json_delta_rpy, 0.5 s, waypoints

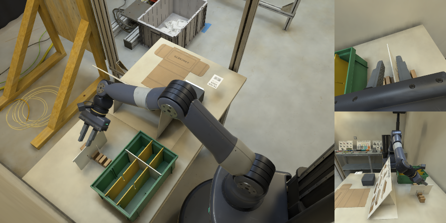R 694 -56 156, 33 72 -61, 91 -41 0, 28. Base. Camera 279 384 1143, 10 -54 -84, -98 -18 -1

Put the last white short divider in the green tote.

{"arm": {"position": {"x": -1.8, "y": 1.5, "z": -44.7}, "rotation": {"roll": -0.5, "pitch": 0.0, "yaw": 0.6}}, "base": {"forward": 0.1, "left": 0.0, "turn_left": 0.0}}
